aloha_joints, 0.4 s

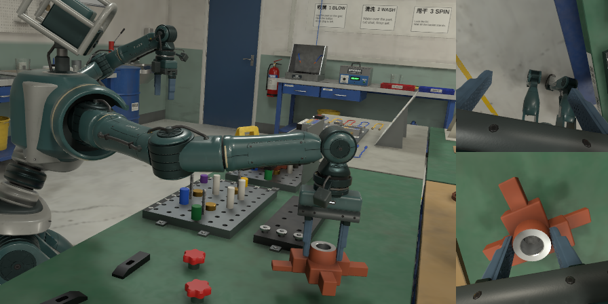R joints 83 81 -70 49 -100 99 -83, 351 -715 89, -1 0 -100, -76 65 1, 51. L joints 111 47 -77 97 -71 115 -123, 425 224 264, 0 0 -100, 0 -100 0, 110. Torso joints 280. Base. Camera -242 -1299 467, 51 82 -24, 85 -52 7
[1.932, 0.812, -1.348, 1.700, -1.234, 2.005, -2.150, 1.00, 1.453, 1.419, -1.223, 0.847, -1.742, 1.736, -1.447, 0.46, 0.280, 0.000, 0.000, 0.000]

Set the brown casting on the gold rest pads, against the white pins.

[1.931, 0.816, -1.348, 1.703, -1.234, 2.004, -2.150, 1.00, 1.478, 1.477, -1.185, 1.085, -1.719, 1.825, -1.124, 0.37, 0.280, 0.000, 0.000, 0.000]
